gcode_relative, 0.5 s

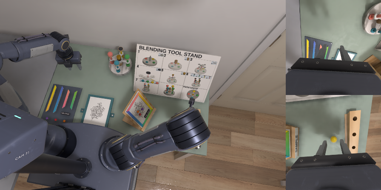R 284 -443 73, 17 0 -98, 0 -100 0, 44. L 451 166 168, 0 0 -100, 19 -98 0, 44. Base. Camera -9 -276 1105, 36 6 -93, 17 -99 0

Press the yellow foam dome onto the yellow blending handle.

T1 G91 G1 X-0.8 Y0.0 Z-18.1
T2 G91 G1 X0.2 Y-0.3 Z0.0
